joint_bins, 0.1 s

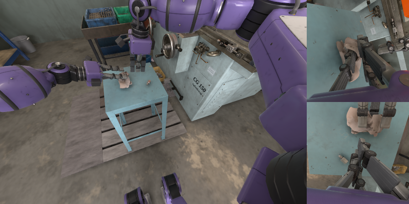R joints 119 67 -75 97 -84 79 -29, 655 -93 874, 9 16 -98, 99 -8 8, 0. L joints 98 68 -74 90 -28 32 -5, 687 -4 837, 17 -90 -40, -17 -43 89, 12. Torso joints 286. Camera 209 -24 1201, 55 -19 -81, -33 -95 0

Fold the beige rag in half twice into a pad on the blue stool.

132 123 123 139 114 132 145 0 128 128 128 127 128 129 129 24 128
